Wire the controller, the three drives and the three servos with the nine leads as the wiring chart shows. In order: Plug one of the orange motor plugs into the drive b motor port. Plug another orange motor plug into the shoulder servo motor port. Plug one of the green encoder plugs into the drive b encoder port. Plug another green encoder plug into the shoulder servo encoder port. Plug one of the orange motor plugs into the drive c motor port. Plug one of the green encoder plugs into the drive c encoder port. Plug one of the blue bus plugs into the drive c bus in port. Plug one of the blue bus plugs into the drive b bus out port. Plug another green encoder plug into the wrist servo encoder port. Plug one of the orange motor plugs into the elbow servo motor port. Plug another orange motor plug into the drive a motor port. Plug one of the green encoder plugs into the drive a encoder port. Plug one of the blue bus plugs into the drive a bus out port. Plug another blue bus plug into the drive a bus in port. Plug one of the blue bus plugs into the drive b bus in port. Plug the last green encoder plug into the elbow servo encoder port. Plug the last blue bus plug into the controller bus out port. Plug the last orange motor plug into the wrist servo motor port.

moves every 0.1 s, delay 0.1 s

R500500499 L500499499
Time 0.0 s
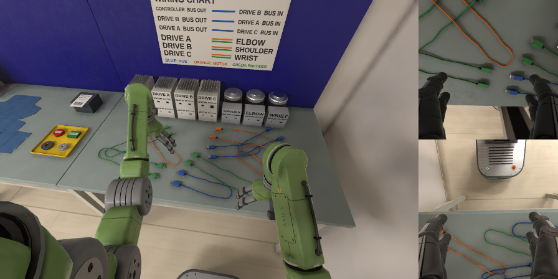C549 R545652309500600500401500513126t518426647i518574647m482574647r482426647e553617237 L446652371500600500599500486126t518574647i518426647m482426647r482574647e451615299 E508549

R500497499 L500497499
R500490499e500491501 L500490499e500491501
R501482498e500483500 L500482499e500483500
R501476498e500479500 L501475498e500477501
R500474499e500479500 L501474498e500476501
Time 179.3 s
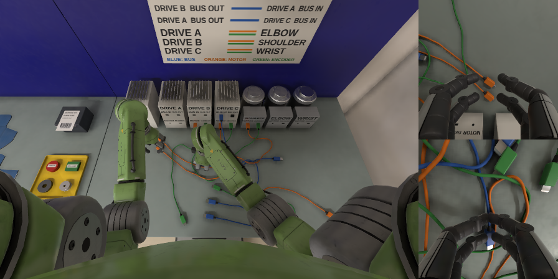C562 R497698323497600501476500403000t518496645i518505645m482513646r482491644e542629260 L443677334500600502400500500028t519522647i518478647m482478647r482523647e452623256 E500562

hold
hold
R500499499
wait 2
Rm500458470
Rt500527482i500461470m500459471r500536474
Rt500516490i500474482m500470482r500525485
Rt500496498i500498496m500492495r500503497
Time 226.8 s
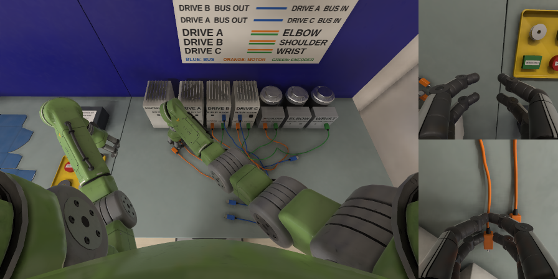C562 R468696350498600501431499428000t518496646i518505646m482513645r482487645e517622289 L403665323500600502400500500028t519522647i518478647m482478647r482523647e445617258 E500562

R486454491500501500500
R484449489500503499500
R487448489499504499500
R495447489499505500500
R505446489499506500500
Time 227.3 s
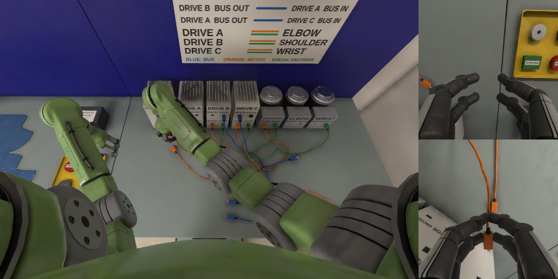C562 R462674346498600502428500431000t519496646i518505646m482513645r482487645e514617287 L403665323500600502400500500028t519522647i518478647m482478647r482523647e445617259 E500562

R517449489499506499500
R527454490499506499500
R538465492499507499500
R547476494499508499500
R553487496498508499500
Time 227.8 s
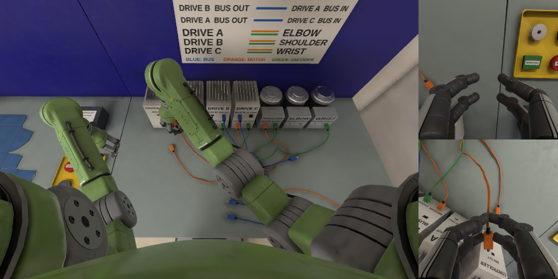C562 R475647341498600502420499441000t518496646i518505646m482513645r482487645e520611283 L403665323500600502400500500028t519522647i518478647m482478647r482523647e445617259 E500562

R555494498498508498500
R556498498498508498500
R556499498499508499500
R557500498499508499500
R557500498499508498500
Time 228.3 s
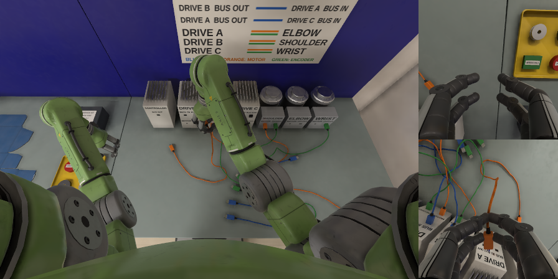C562 R504645340498600501412499453000t519496646i518505646m482513645r482487645e536610276 L403665323500600502400500500028t519522647i518478647m482478647r482523647e444617259 E500562

R556499498499509498500
R556500498499509499500e519491487 Le500501500
R555503498499508499500e517495490
R555506498499508499500e515501493
R555510498499509499500e513505495
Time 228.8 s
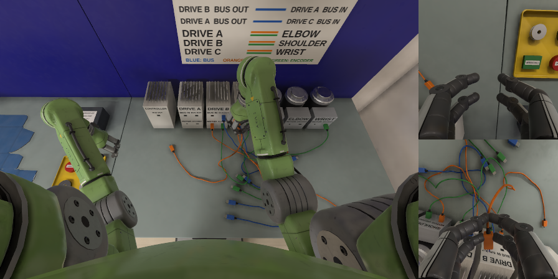C562 R533646340499600500405499468000t519496646i518506646m482513645r482487645e547609269 L403665323500600502400500500028t519522647i518478647m482478647r482523647e444618259 E500562

R554513499499508499500e512506496
R553517499499508499500
R552518499500508498500
R551519499500507498500
R550520498500507499500e512508503
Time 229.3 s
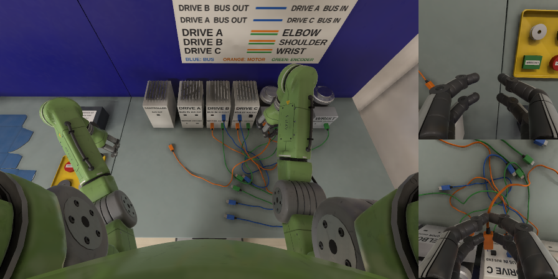C562 R560653339499600498402499481000t519496646i518506646m482513645r482487645e554613267 L403665323500600502400500500028t519522647i518478647m482478647r482523647e444618259 E500562

R551521500500507499500e513506505
R549523502500506499500 Le500496500
R546528507500506499500
R541531513500506499500
R534536520500505499500
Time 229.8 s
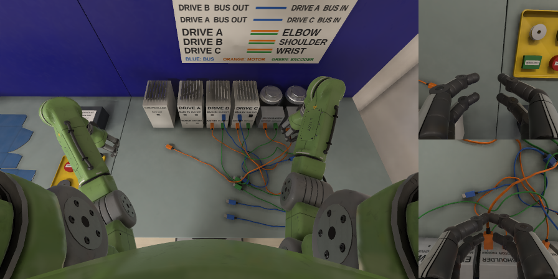C562 R586665341499600497400499493000t519496646i518506647m482513645r482487645e561617271 L403664324500600502400500500028t519522647i518478647m482478647r482523647e444616259 E500562

R527538525501504499500
R521536526502503499500
R516532523
R510523517
R505513510
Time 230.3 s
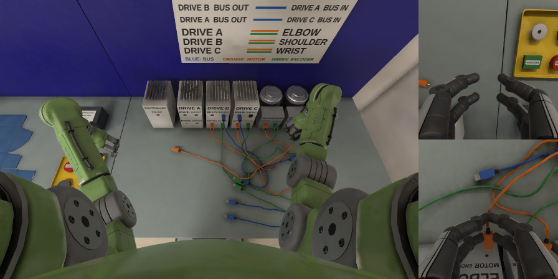C562 R601686354499600496400499500000t519496646i518506647m482513645r482487645e569621284 L403664323500600502400500500028t519522647i518478647m482478647r482523647e444616258 E500562

R501505504501500499500
hold
hold
R500499499501500500500
hold
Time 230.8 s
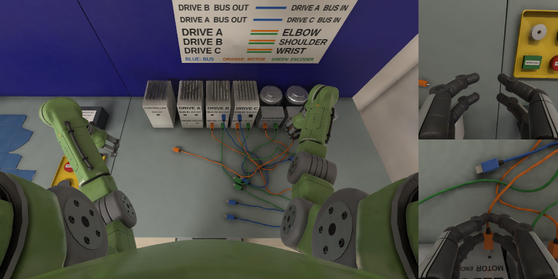C562 R602689356500600497400500500000t519496646i518506647m482513645r482487645e571621287 L403664323500600502400500500028t519522647i518478647m482478647r482523647e444616258 E500562

hold
R499499500
R499499504498500500500
R499498507495500500500
R499499508
R500501507
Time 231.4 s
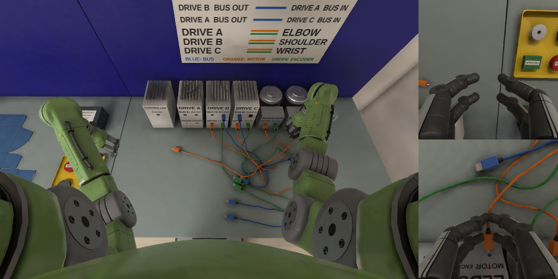C562 R602688358499600494400499500000t519496646i518506647m482513645r482487645e572619291 L403664323500600502400500500028t519522647i518478647m482478647r482523647e444616259 E500562

R500502505
R500501503
R500500502
R500499503
R500499504
